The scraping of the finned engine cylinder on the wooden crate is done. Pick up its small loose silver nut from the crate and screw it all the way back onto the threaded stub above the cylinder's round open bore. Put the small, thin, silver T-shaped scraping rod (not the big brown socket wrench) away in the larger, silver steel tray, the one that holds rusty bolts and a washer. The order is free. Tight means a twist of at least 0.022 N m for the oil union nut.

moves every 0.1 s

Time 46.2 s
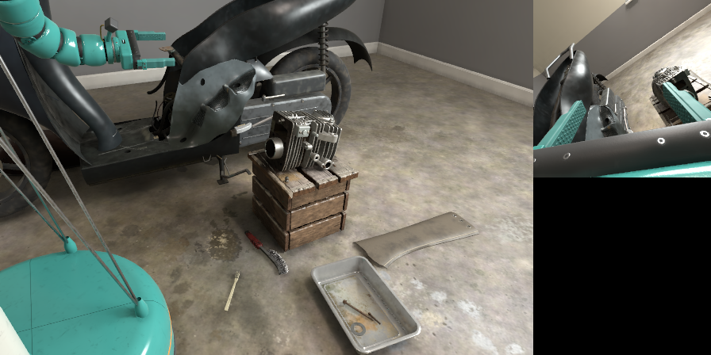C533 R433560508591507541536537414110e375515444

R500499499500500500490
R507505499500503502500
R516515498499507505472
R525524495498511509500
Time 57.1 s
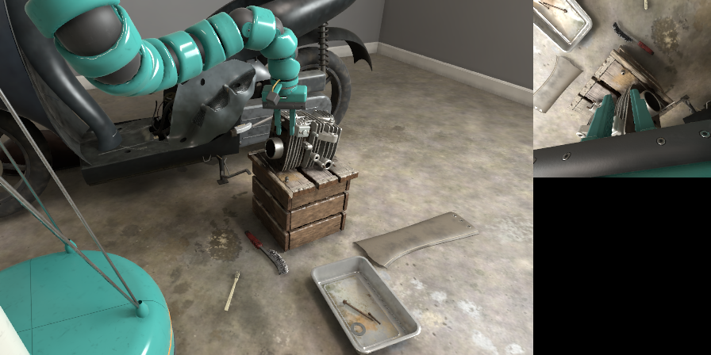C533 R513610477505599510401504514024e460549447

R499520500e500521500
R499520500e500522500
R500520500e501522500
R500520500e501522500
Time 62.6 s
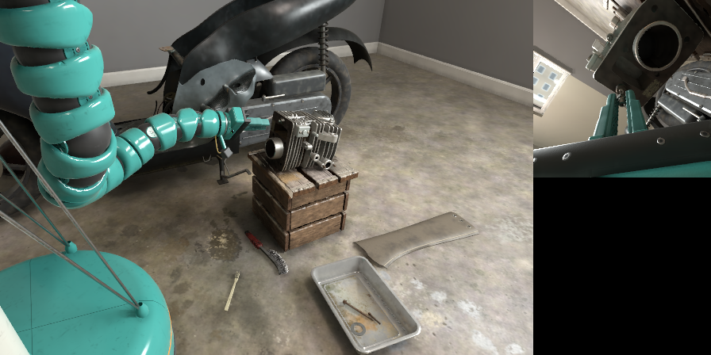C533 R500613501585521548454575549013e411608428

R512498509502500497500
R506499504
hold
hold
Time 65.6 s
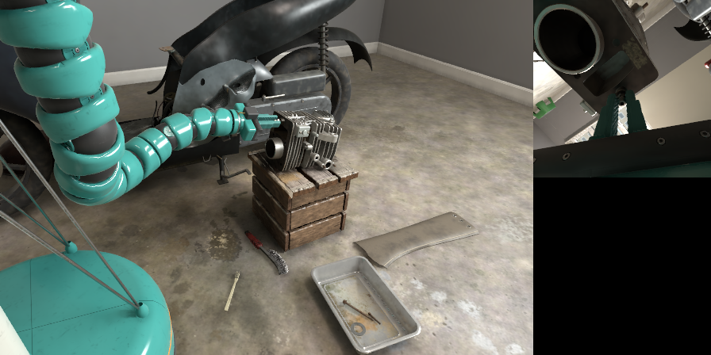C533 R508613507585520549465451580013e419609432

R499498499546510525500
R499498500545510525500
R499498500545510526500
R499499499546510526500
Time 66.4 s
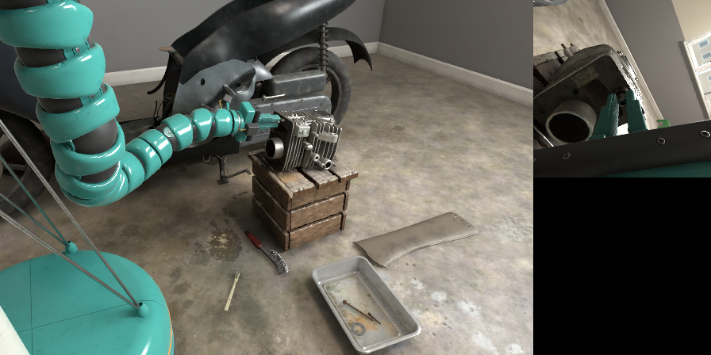C533 R508613507585519549531406483013e420610432

hold
hold
R499499500500500500500
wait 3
R499499500500500500514
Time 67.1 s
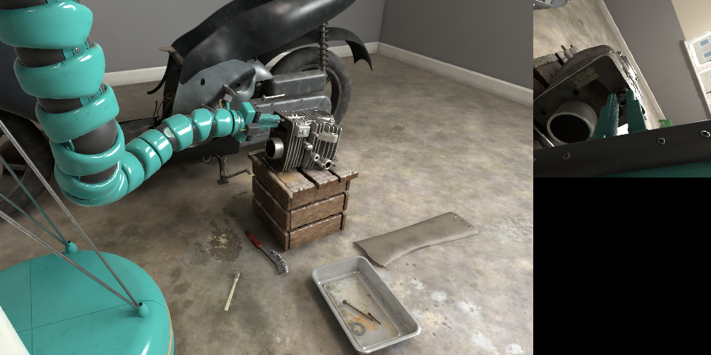C533 R508613507585519549531407482013e420610432

R500499500500500500509
hold
hold
R499499499
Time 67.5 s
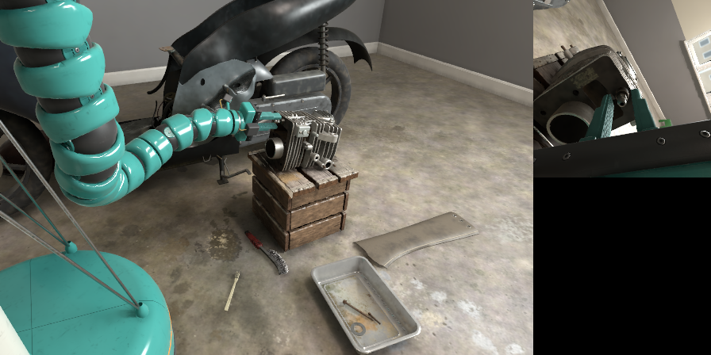C533 R508613507585519549531407482021e420610432

hold
R499499500499500499500
R499499500483497490500
R499499500463492479500
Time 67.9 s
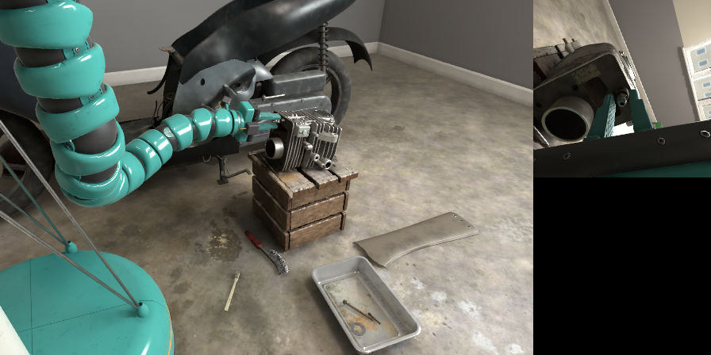C533 R508613507585519549522402499022e420610432

R499499499452489473500
R500499499450489471500e501501499
R500499500450489470500
R500498500449489470500
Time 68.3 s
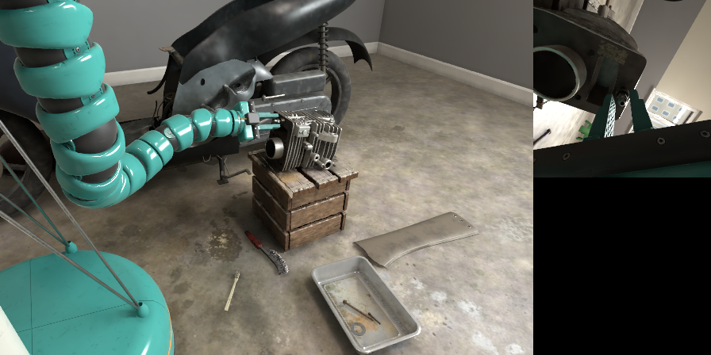C533 R508613506585519549478428566022e420611431

R499498500449489471500
R499498500450489471500e501501500
R499498500450488471500
R500499500449489471500
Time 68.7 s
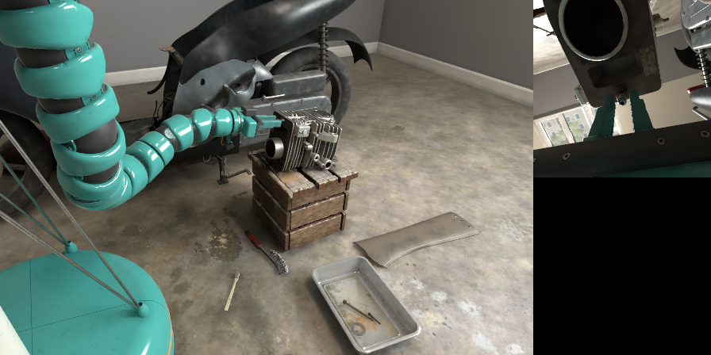C533 R508613506585519549449504586022e421612431

R500499500449489470500
R500498500449489470500
R499498499450489471500e506503497
R499498499450489471500
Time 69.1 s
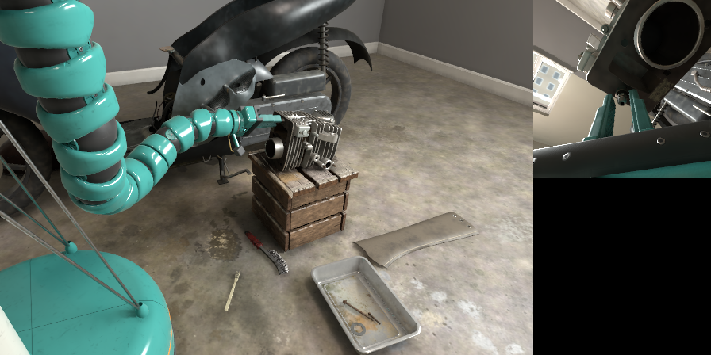C533 R508613506585519549457578545022e424614429

R500499500449489471500
R500498500449489471500
R500498500450489471500
R499499500450489470500e513505495
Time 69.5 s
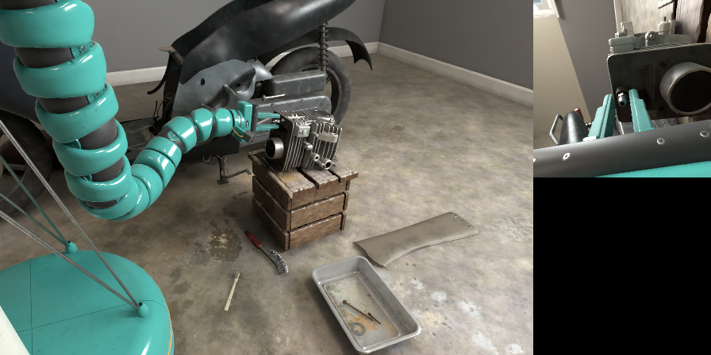C533 R508613507585519549495596472022e430616427

R499499500449489470500
R499499499449489471500
R499498500450489471500
R500500500450489471500
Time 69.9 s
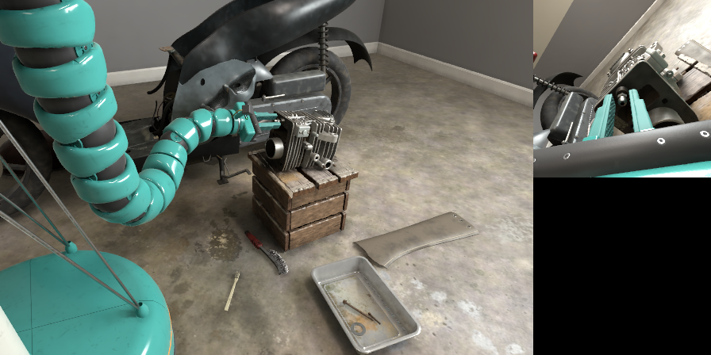C533 R508613506585519549537545419022e437617424

R500500500449489471500
R500499499450489472487e522495495
R499499500466493480500
R500500499486497491500
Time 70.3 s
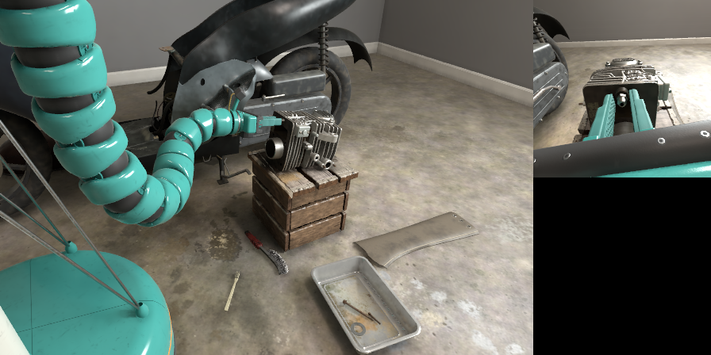C533 R508613507585519549552480417022e446615422

R499500500
hold
hold
R500498500501500501500
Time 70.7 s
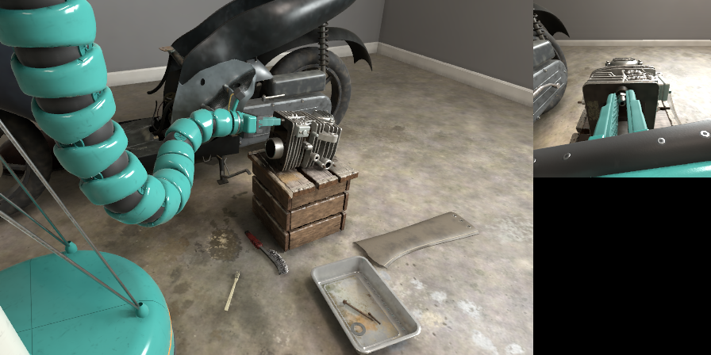C533 R508613506585519549552480417013e446616422

R500499500517504510495
R500499500537508521504
R500499500548511527500
R500499500550511529500
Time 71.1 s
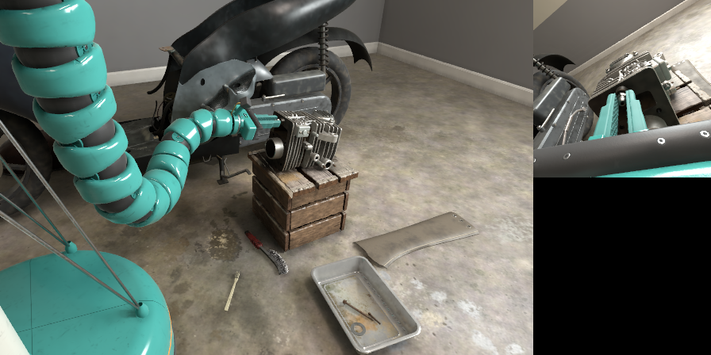C533 R508613506585519549539539417013e440617423

R500499500550511529500
R500499500550512529500
R500499500551512530500e477496510
R499499500551511530500
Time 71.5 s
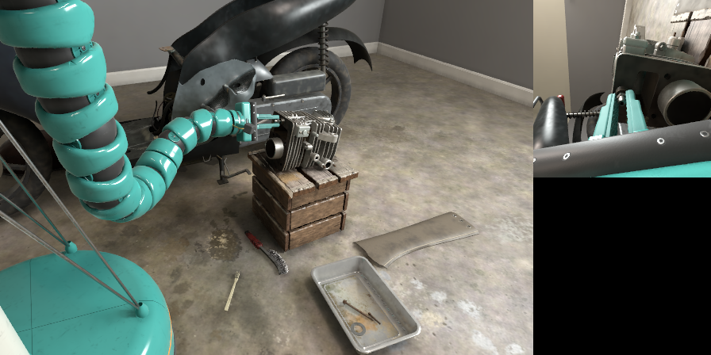C533 R508613507585519549499594467013e431616426

R500499500550511529500
R500499500550512529500
R500499500551512530500
R500499500551511530500
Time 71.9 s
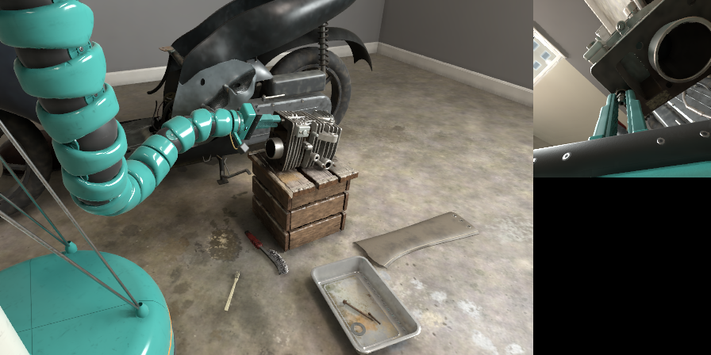C533 R508613507585519549463587532013e426614429

R500499500550511529500
R500499500550511529500
R500499500551511529500
R500499500551511529500
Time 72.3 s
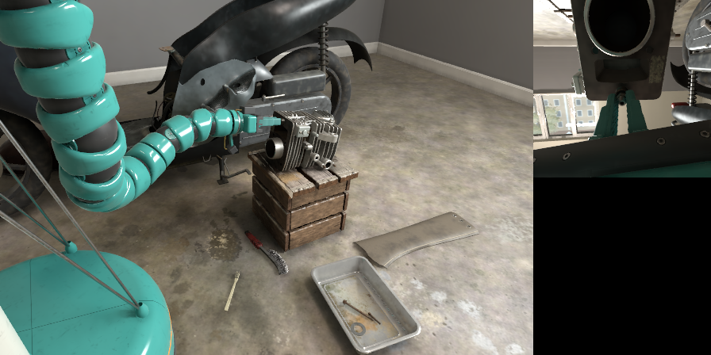C533 R508613507585518549449511585013e423613430

R500499500551511529500e493494504
R499499500551511529500
R500499500550511529500
R499499500550511529500
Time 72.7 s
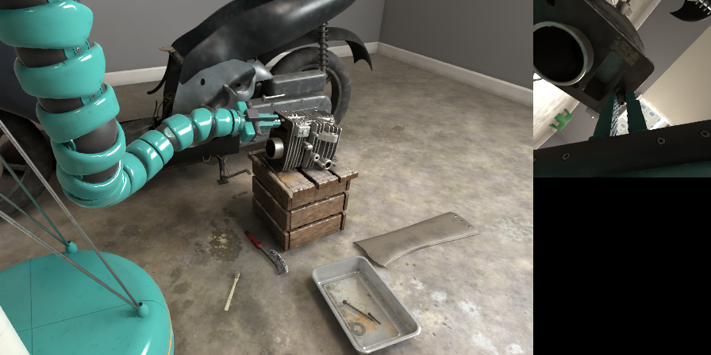C533 R508613507585519548476433570013e421611431

R499499500551511529500
R499499500551511529500
R499499500551511529500
R500499500550511528514
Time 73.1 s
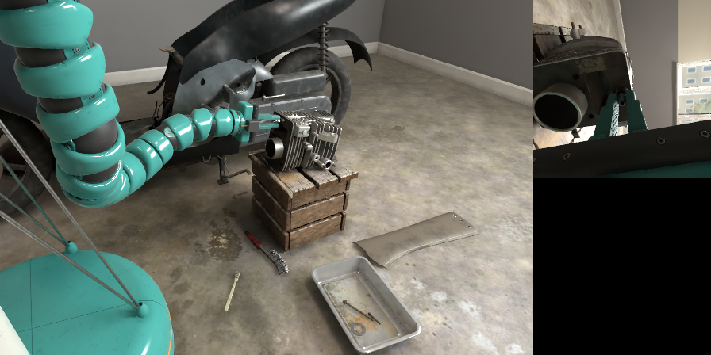C533 R508613507585519549519402504013e420611431

R500499500534507519509
R499499500514503508500e497497502
hold
R500499500499500499500
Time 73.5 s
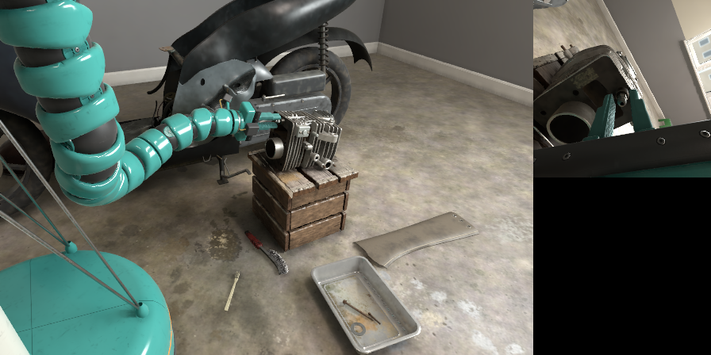C533 R508613507585519549531407482022e420610432

R500499499483496490500
R499499499463492479500
R499499500452490473500
R499499500450489471500
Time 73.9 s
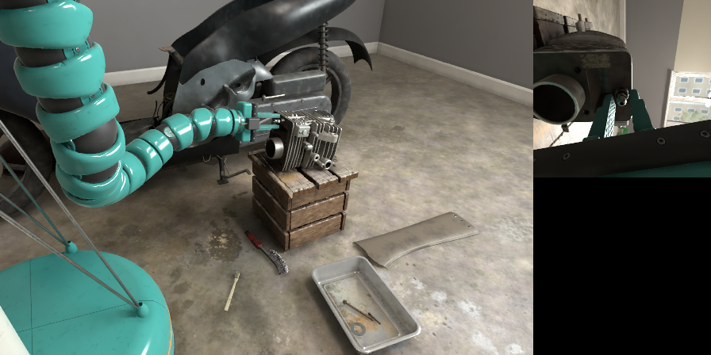C533 R508613507585519548501406535022e420610432

R500499500450488471500e500500499
R500499500449489471500
R500499499449489471500
R499499500449488471500
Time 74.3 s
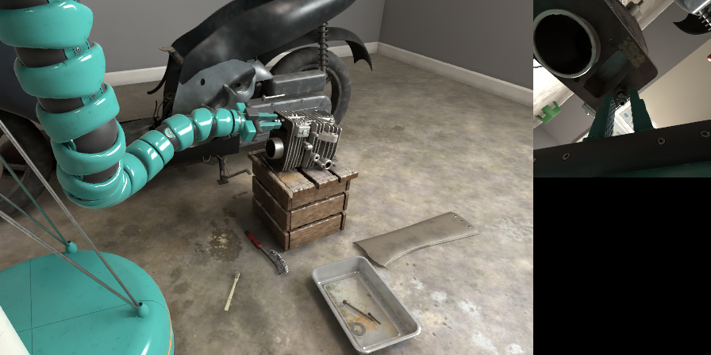C533 R508613506585519549460463584022e421611431

R499498500450488471500e502502499
R499498500450489470500
R499498500450489470500
R500498500449489470500e505502498
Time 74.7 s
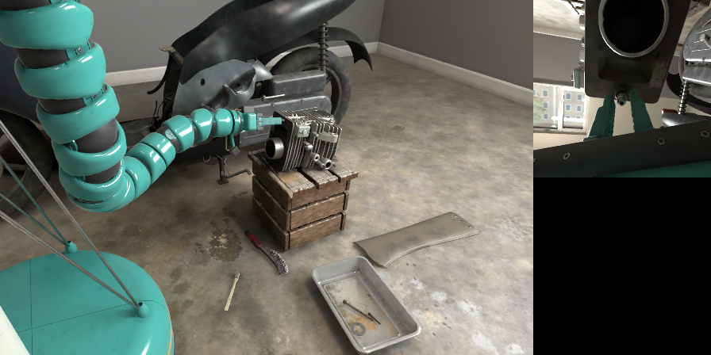C533 R508613507585519549448546572022e423613430

R500499499449489471500
R500499499449489471500
R500499500450489471500
R499498500450489471500
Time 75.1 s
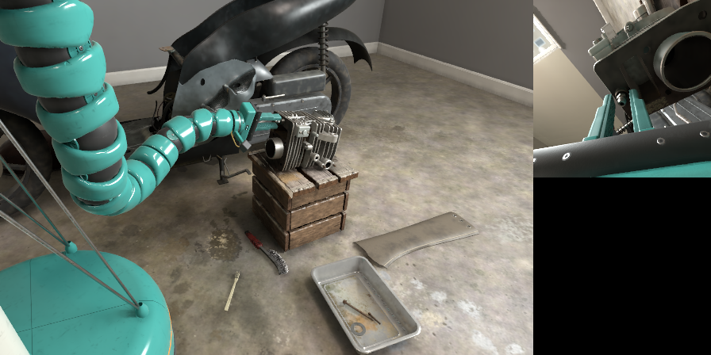C533 R508613507585519549473596509022e426614429

R499498500450489470500e510505496
R500499500449489470500
R500499500449489471500
R499498500450489471500
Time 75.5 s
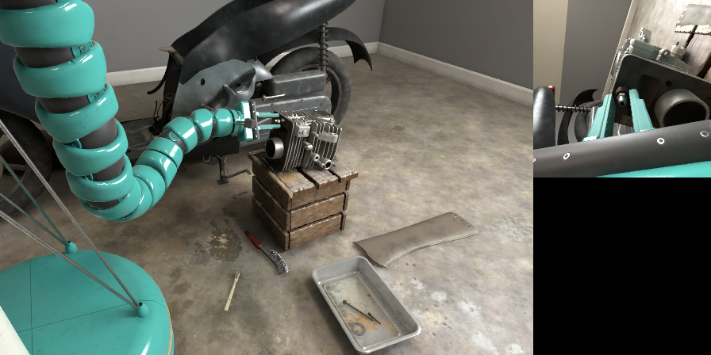C533 R508613507585519549517578439022e431616426

R499499500450489471500
R499499500449489471500
R500499499449489471500
R500499500451489471500e521498494
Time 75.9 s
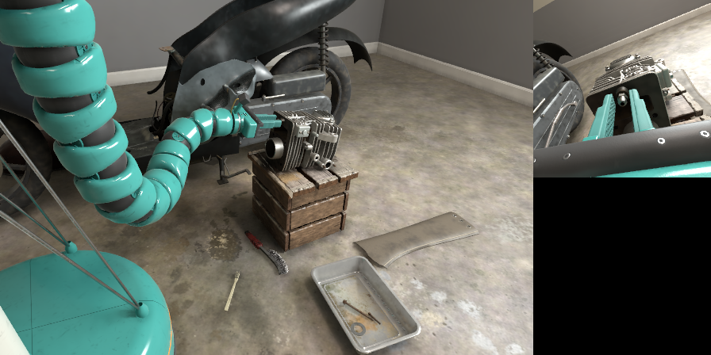C533 R508613507585519549549504413022e441617423

R500499500466493480500
R499499500486497492500
hold
R500500499500500500500
R500499499500500500487
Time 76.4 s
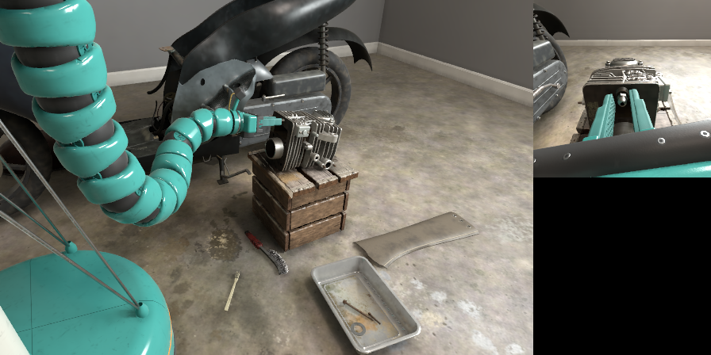C533 R508613507585519549552480417022e444616423

hold
R499499500
hold
hold
